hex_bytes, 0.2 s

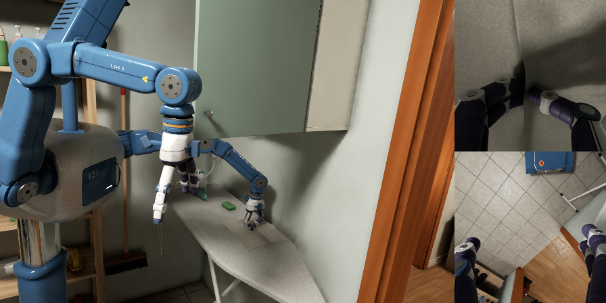R -89 272 594, 0 100 0, 29 0 96, 126, tips 0 -75 146, 12 74 147, -12 74 147. L 168 710 1307, -2 100 -2, 88 3 48, 0, tips 0 5 137, 12 -11 141, -12 -12 141. Camera 1601, 2 26 97, 100 -7 0

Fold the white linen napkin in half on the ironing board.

8008008008008008000008008008008008008008008008007FC7F980F800800800FFF8008388508007C88318007D3832
